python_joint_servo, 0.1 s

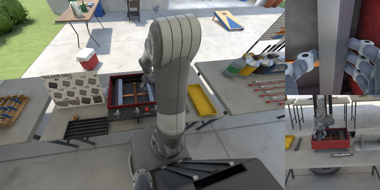R joints -7 18 -11 120 -22 51 87, 502 -68 120, -2 -17 -99, -13 -98 17, 52, tips 0 -38 175, 30 36 178, 0 36 178, -30 36 178. Torso joints 655. Base. Head -15 55. Camera 10 138 773, 55 -15 -82, -26 -97 0
arm.servo_j([-0.120, 0.314, -0.191, 2.094, -0.391, 0.883, 1.523])
arm.gripper.move(0.052)
arm.move_thumb(0.000, -0.038, 0.175)
arm.move_index(0.030, 0.036, 0.178)
arm.move_middle(0.000, 0.036, 0.178)
arm.move_ring(-0.030, 0.036, 0.178)
torso.move(0.655)
base.move(0.000, 0.000, 0.000)
head.move(-0.263, 0.960)

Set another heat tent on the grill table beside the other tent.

arm.servo_j([-0.121, 0.309, -0.192, 2.093, -0.393, 0.890, 1.520])
arm.gripper.move(0.037)
arm.move_thumb(0.000, -0.024, 0.172)
arm.move_index(0.030, 0.028, 0.177)
arm.move_middle(0.000, 0.028, 0.177)
arm.move_ring(-0.030, 0.028, 0.177)
head.move(-0.265, 0.959)
